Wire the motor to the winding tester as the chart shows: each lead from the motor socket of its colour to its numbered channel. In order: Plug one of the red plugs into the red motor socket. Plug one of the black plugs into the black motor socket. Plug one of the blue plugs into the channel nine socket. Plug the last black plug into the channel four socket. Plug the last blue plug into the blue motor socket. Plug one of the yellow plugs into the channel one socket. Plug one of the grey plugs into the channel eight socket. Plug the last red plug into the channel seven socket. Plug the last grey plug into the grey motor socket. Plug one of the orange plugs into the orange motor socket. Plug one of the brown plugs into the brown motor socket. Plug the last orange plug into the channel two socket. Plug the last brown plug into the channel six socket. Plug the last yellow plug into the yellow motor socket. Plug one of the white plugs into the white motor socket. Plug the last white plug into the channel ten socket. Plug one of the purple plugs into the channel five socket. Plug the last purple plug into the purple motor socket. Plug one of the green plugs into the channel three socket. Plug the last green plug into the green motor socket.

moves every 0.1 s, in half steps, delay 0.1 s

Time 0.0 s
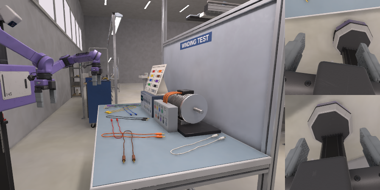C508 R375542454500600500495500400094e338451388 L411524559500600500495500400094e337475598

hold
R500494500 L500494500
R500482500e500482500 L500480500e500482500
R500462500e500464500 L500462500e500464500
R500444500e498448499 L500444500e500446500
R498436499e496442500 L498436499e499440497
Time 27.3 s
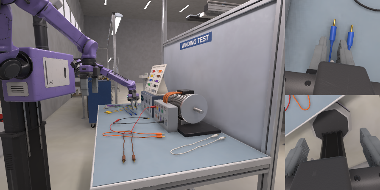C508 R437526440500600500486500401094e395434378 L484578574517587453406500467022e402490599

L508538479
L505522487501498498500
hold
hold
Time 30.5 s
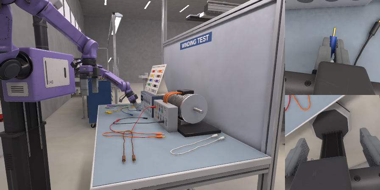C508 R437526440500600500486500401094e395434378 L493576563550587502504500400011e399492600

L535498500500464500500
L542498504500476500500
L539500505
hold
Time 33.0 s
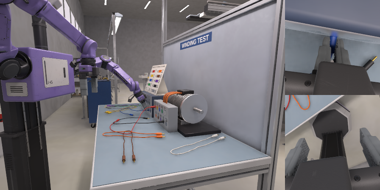C508 R437526440500600500486500401094e395434378 L509576566546588512525500403011e422479588

L494498499
L494498499500500500500
hold
hold
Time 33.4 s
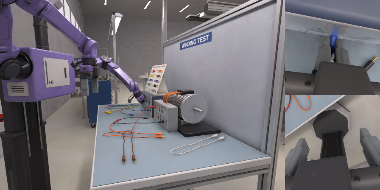C508 R438526440500600500486500401094e395434378 L509576566548587512525500403011e420479589

hold
L495498497500500500511
hold
hold
hold
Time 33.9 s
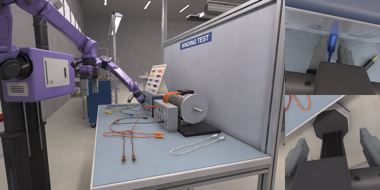C508 R437526440500600500486500401094e395434378 L508576565548587512525500403022e420479589

L494488499
L480466495
L465448481500508504500
L454444463499520509500
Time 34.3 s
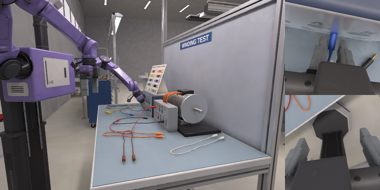C508 R437526440500600500486500401094e395434378 L507574565548587512525500403022e418479590

L451454450498532511500
L453464439498538511500
L456472434499542506500
L459474433500544504500
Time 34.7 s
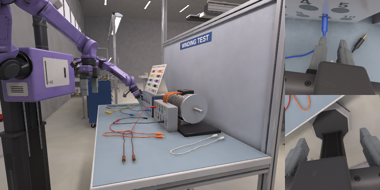C508 R437526440500600500486500401094e395434378 L499565558545589505511500401022e410479595

L462482435501544503500e478518513
L472494439502540501500
L484510449500530500500
L502524466500520500500
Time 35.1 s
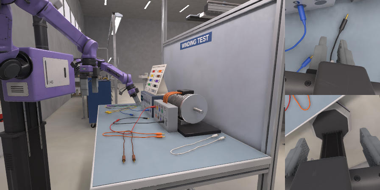C508 R437526440500600500486500401094e395434378 L493562547544590494487500401022e406482597

L507528481
L508518491
hold
hold
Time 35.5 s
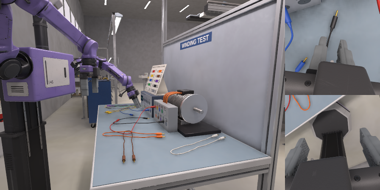C508 R437526440500600500486500401094e395434378 L493566543543590491478500402022e411479595

hold
hold
L520528498498506496500
L536556494497514493500
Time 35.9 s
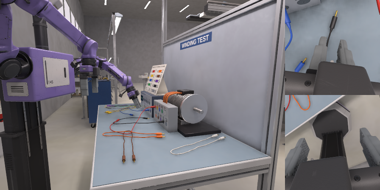C508 R437526440500600500486500401094e395434378 L493566543543590491478500402022e411479595

L550582490496520491500
L554590488496520491500
L548580487497514493500
L535564488499508495500
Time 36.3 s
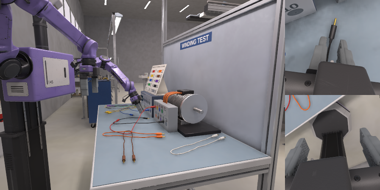C508 R437526440500600500486500401094e395434378 L501577542545588485470500405022e420479589

L520536491499504497500
L509518496
hold
hold
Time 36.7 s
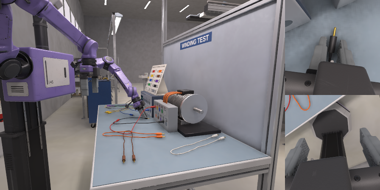C508 R437526440500600500486500401094e395434378 L505585540546587483466500406022e427481584

hold
L500500500500500500478
hold
hold
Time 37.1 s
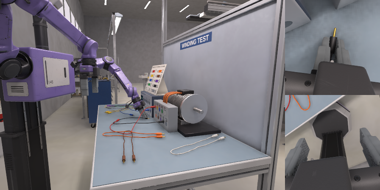C508 R437526440500600500486500401094e395434378 L505585540546587483466500406011e428481584

hold
L497494501
L487468506500496500500e472496523
L474440512500492500500
L462422524500478500500
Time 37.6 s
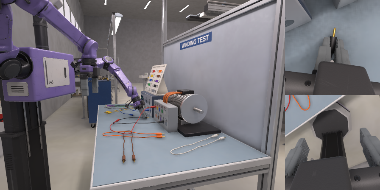C508 R437526440500600500486500401094e395434378 L504583541547587483467500406011e427481585

L455420536500466500500
L458432554500456500500
L466442568500452500500
L474454582500450500500
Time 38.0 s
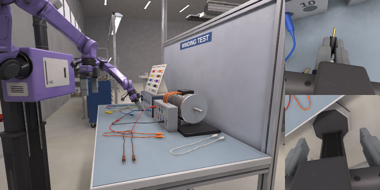C508 R437526440500600500486500401094e395434378 L497570547549587492485499401011e413481594

L480458588500448500500
L490462590500450500500
L503466588502454501500
L522476569503468499500
